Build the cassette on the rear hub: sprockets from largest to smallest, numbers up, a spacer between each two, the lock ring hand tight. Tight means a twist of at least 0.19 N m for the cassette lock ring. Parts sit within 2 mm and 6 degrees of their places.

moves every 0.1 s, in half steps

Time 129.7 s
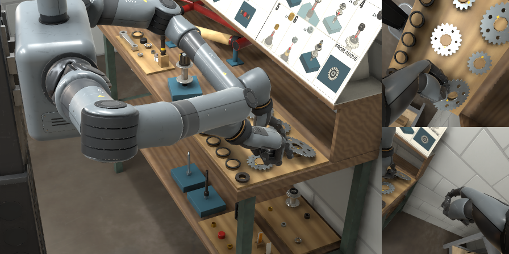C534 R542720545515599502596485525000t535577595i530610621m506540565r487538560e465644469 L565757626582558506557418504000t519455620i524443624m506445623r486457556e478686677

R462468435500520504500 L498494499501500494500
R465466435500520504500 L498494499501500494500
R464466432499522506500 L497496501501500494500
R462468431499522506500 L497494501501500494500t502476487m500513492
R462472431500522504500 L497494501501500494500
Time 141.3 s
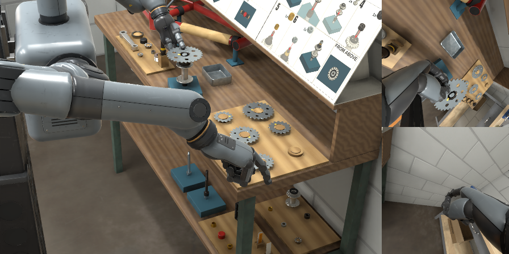C534 R523706510509600498599491489000t535577595i530610621m506540565r487538560e419628477 L492734725537512408483403481000t519456620i524443624m506447623r486457556e410659714

L499504497
L499504497
L499504497
hold
hold
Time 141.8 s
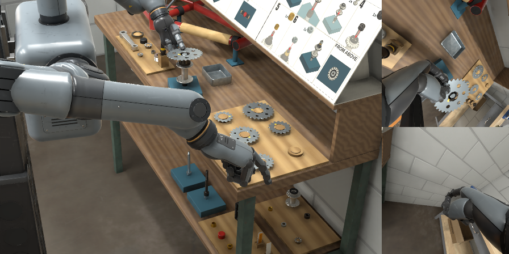C534 R523706510509600498599491489000t535577595i530610621m506540565r487538560e420628477 L492734725537512408483403481000t519456620i524443624m506447623r486457556e410659714

hold
L500500500
hold
L502500501
L501500503
hold
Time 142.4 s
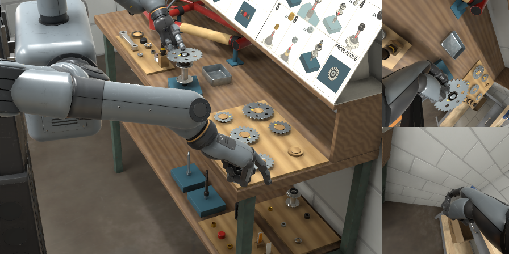C534 R523706510509600498599491489000t535577595i530610621m506540565r487538560e419628477 L492735725537512408483403481000t519456620i524443624m506447623r486457556e411659714

hold
hold
L500498500504500502500
L500498500506500501500
L498498499508500502500
L498500499508500502500t502476487i498519492m500512493
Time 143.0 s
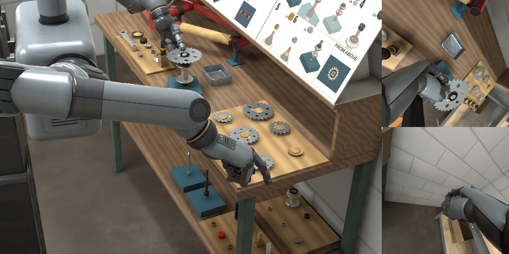C534 R523706510509600498599491489000t535577595i530610621m506540565r487538560e419628477 L492735725537516408484404477000t519456620i524443624m506447623r486457556e410658714

L500500500508500502500
L500502500
L498504499504500502500
L498506499504500502500
L499506497504500502500
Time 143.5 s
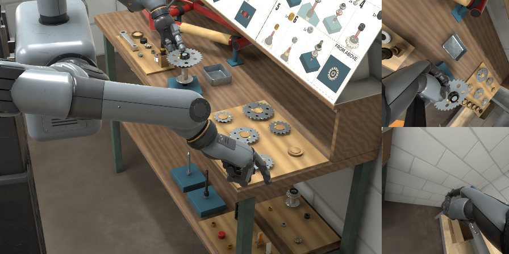C534 R523706510509600498599491489000t535577595i530610621m506540565r487538560e419628477 L492736725537521409485405472000t519456620i524443624m506446623r486457556e409657714

L501506498
L500506500502500501500
L500508500503500499500
L498506499503500499500
L500506500502500501500
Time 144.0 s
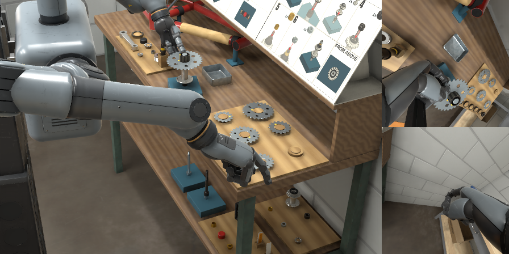C534 R523706510509600498599491489000t535577595i530610621m506540565r487538560e420628477 L492738725537523410485406470000t519456620i524443624m506446623r486457556e409657714

L500506500502500501500
L500504500502500501500
L500502500
hold
hold
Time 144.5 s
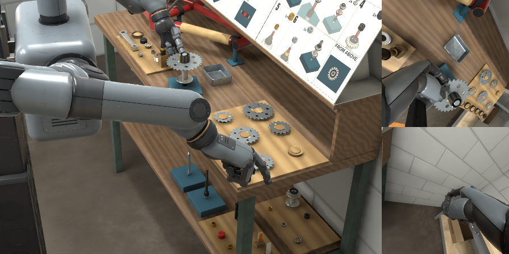C534 R523706510509600498599491489000t535577595i530610621m506540565r487538560e420628477 L492739725537525410486406468000t519456620i524443624m506447623r486457556e409657714

L500502500499500502500
L500504500500500504500
L500506500
L500506500
hold
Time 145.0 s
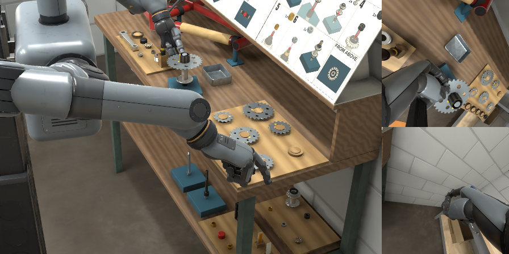C534 R523706510509600498599491489000t535577595i530610621m506540565r487538560e420628477 L492740725536525410487406468000t519456620i524443624m506447623r486457556e410658714

hold
L500502500499502502500
hold
L500502500500500500500
Lt503476487i498519490
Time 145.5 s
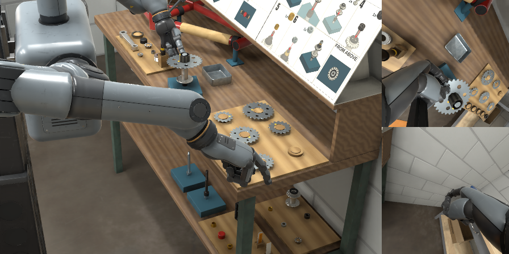C534 R523706510509600498599491489000t535577595i530610621m506540565r487538560e420628477 L492740725535525410488406469000t519456620i524443624m506447623r486457556e410658714

Lt502482491i499515493m500509495
Lt500494497i500505498m500503498
Lt500501500i500499500m500499500
Lt500501500i500499500m500499500
Lt500501500i500498500m500498500
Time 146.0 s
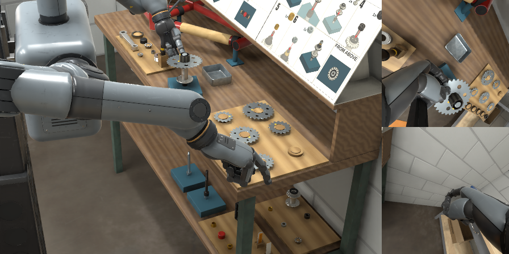C534 R523706510509600498599491489000t535577595i530610621m506540565r487538560e420628477 L492740725536525410488406469000t519458620i525441624m506445623r486457556e410658714

Lt499502500i500498500m500498500
Lt499507501i501495500m500493500r500501502
Lt498513502i501493500m500490501r500501505
Lt498515503r500502506
Lt499509502m500495501r500502506
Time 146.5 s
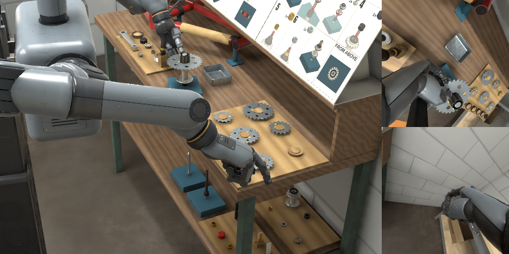C534 R523706510509600498599491489000t535577595i530610621m506540565r487538560e420628477 L492740725536525410488406469019t517470622i525434624m506435624r487459561e410658714

L500498500502498501500r500501505
L496498503508494502500r500500504
L493496506515490505500
L487496505519484507500
L484494506520480509500
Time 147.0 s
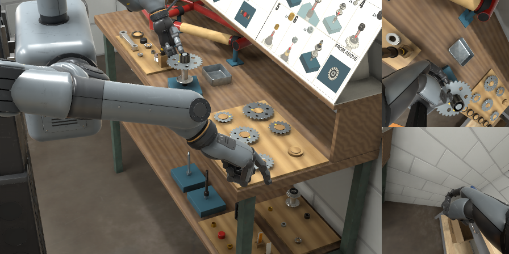C534 R523706510509600498599491489000t535577595i530610621m506540565r487538560e419628477 L491740726540533414492408461024t517474623i525433624m506434624r487460566e407653713

L481494507516476512500
L481494507514474513500
L480496506510474511500
L481498502508476511500
L481498498506476512500
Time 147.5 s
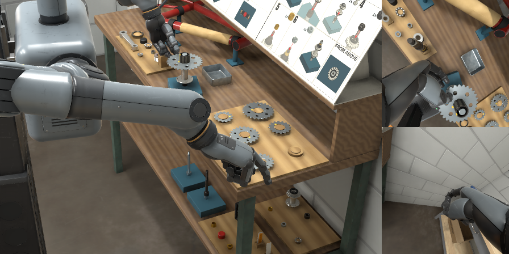C534 R523706510509600498599491489000t535577595i530610621m506540565r487538560e420628477 L486739728555550433514415449024t517474623i525433624m506433624r487460566e401643709

L482496496504474511500
L479496497502474510500
L479494497503476508500
L480492495503474508500
L479490492502474510500e485478484
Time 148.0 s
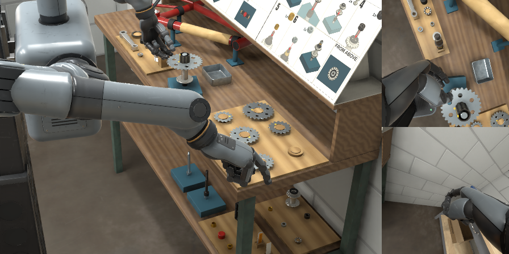C534 R523706510509600498599491489000t535577595i530610621m506540565r487538560e420628477 L481738728564556447532419451024t517474623i525433624m506433624r487460566e398636705

L480482491500474509500
L481472489501474507500
L477466487500474509500
L478458485501474507500
L476454484501474507500
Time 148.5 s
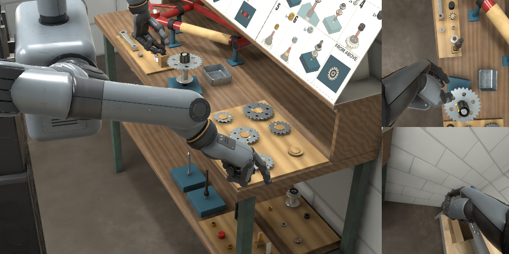C534 R523706510509600498599491489000t535577595i530610621m506540565r487538560e419628477 L475730725571563467551423462024t517474623i525433624m506433624r487460566e394626698

L476452484501474507500
L476452484500476504500
L481452484501480503500
L485460489501486503500
L490472493499490502500e486486478
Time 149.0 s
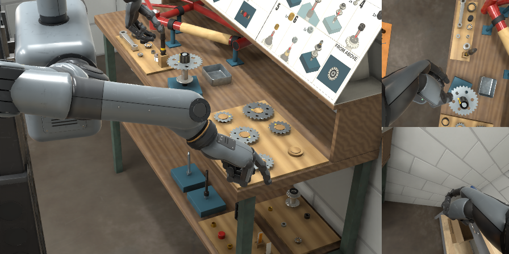C534 R523706510509600498599491489000t535577595i530610621m506540565r487538560e419628477 L470719722573566483560425472024t517474623i525433624m506433624r487460566e391615685

L495486497
hold
hold
L502500501
hold
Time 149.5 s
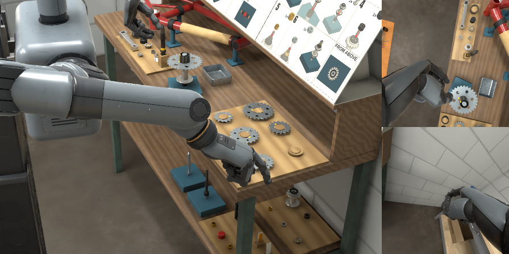C534 R523706510509600498599491489000t535577595i530610621m506540565r487538560e420628477 L469716722573566485562426474024t517474623i525433624m506433624r487460566e389614684

R500492500e503492499 L500490500e499492502
R500476500e503476499 L500476500e500478500
R498462499e500462500 L500462500e500464500
R498452499e497456501 L498452499e499456497
R500446500e497456501 L498446499e498452495
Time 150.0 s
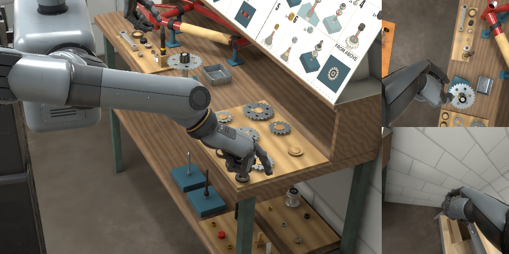C534 R523698510509600498599491489000t535577595i530610621m506540565r487538560e419621477 L469708721574566485562426474024t517474623i525433624m506433624r487460566e389607684

R500450500e499456502 L500450500e499454497
R500456500e500456500 L500456500e500458500
R500458500e502456501 L500458500e500458500
R500458500e502458501 L500458500e502458501
R500460500e503458499 L500460500e502458501
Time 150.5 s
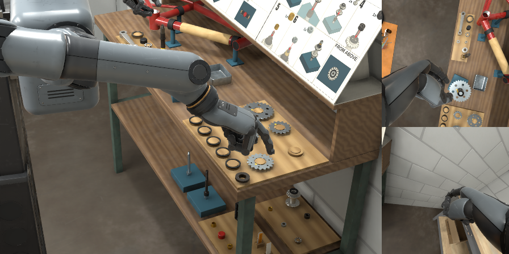C534 R523685510509600498599491489000t535577595i530610621m506540565r487538560e419609477 L469695721573566485562426474024t517474623i525433624m506433624r487460566e388595684

R500468500e508458497 L500468500e504462506
R500482500 L500482500
hold
R500500500
hold
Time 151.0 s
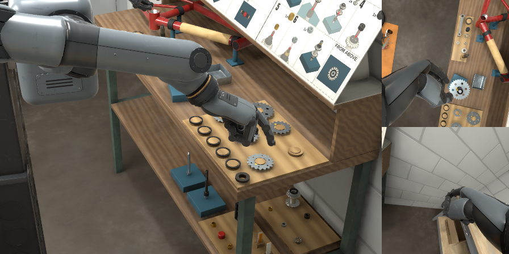C534 R523681510509600498599491489000t535577595i530610621m506540565r487538560e419604477 L469691721573566485562426474024t517474623i525433624m506433624r487460566e389590684

hold
hold
L504502497500498500500
L514508493497496496500
L528514487494494493500
L543520480490490489500
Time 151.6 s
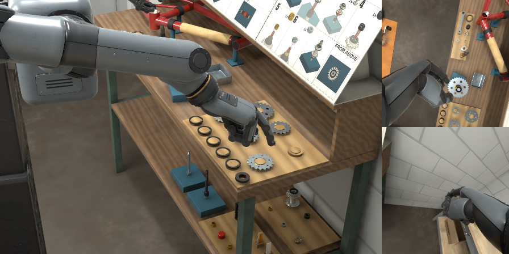C534 R523681510509600498599491489000t535577595i530610621m506540565r487538560e419604477 L472693720576564485560423477024t517474623i525433624m506433624r487460566e390591686

L552526474485486486500e520518536
L563530466482482482500
L571534458478476481500
L577538450472470480500
L580538443466466477500e531554552
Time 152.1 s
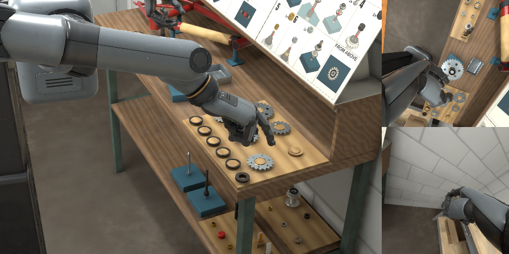C534 R523681510509600498599491489000t535577595i530610621m506540565r487538560e420603477 L490701710587548491549413505024t517474623i525433624m506433624r487460566e396600698

L578538438460460477500
L577538435455452479500
L574538433449446482500
L566536436443442484500
L560536440440436487500
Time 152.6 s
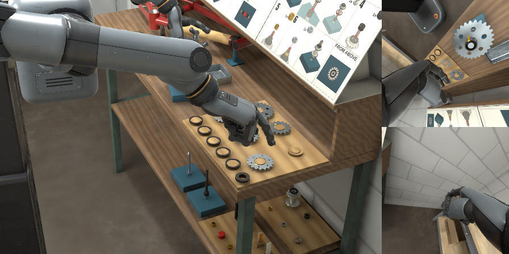C534 R523681510509600498599491489000t535577595i530610621m506540565r487538560e420603477 L508710695593534512522419554024t517474623i525433624m506433624r487460566e404621711

L549536444435432491500
L539536450433428497500
L527538457431426501500e497618501
Re500502500 L516542461429426504500
L502544468429426509500
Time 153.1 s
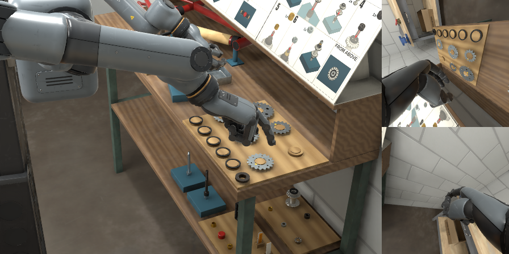C534 R523681510509600498599491489000t535577595i530610621m506540565r487538560e420603476 L518723681570554546463472589024t517474623i525433624m506433624r487460566e405652713

L494544471432426512500e482608472
L487544472435428516500
L481546471439434517500e476594458
L476542471443438517500
L473540474447442519500e475574450
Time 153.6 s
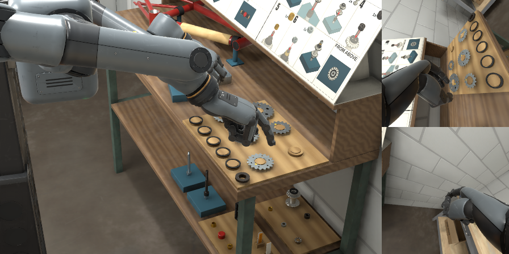C534 R523681510509600498599491489000t535577595i530610621m506540565r487538560e420603477 L513736672529589535415507552024t517474623i525433624m506433624r487460566e400677704

L472534476451448519500
L472532476458454518500e479552455
L475526479465462517500e483546457
L480520482472468513500
L483514485480476510500
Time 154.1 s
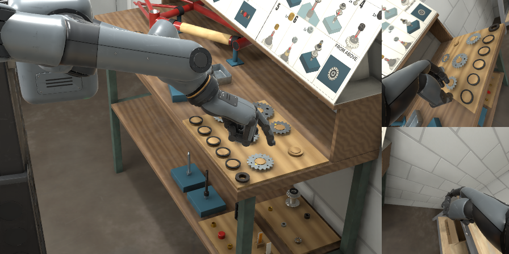C534 R523681510509600498599491489000t535577595i530610621m506540565r487538560e420603477 L506744666505600508401504514024t517474623i525433624m506433624r487460566e394691692

L487510490485484508500e494516480
L494506495491490505500
hold
hold
hold
L500506500t500506500i501494500m500493500
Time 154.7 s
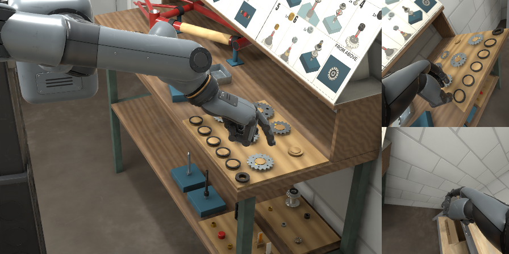C534 R523681510509600498599491489000t535577595i530610621m506540565r487538560e420603477 L503746664500600498400500502024t517474623i525433624m506433624r487460566e393693689

L500514500t500512500i501488500m500487500
L498522499t500516500i501485500m500484500
L498528499499500502500
L500534500t500506500
L500538500
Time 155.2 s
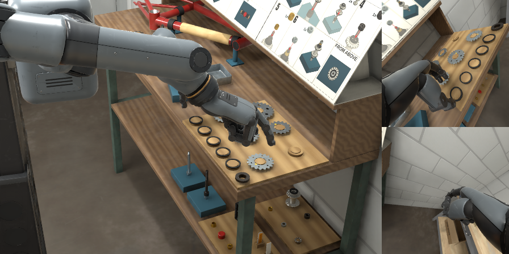C534 R523681510509600498599491489000t535577595i530610621m506540565r487538560e420603477 L503752664499600498400499502057t517490623i527417624m506416624r487460566e393695688

L500538500502500501500
L500536500
L500534500
L500530500
L501522498
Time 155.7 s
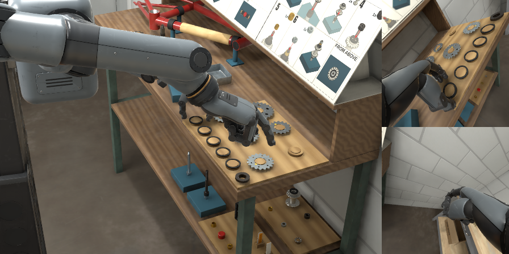C534 R523681510509600498599491489000t535577595i530610621m506540565r487538560e420603477 L503761664499600499400499502058t517490623i527417624m506416624r487460566e394698685

L503514499
L500508500
hold
hold
L500500500t500495500i500503500m500503500
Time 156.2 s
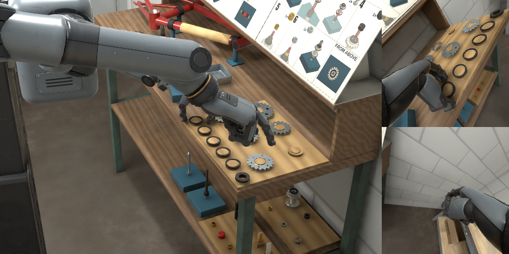C534 R523681510509600498599491489000t535577595i530610621m506540565r487538560e420603477 L503764664499600499400499502058t517490623i527417624m506416624r487460566e395698684

Lt500493500i499505500m500505500
Li499505500
Lt500496500i500505500m500505500
Lt500496500i500505500m500505500
Lt500501500m500505500
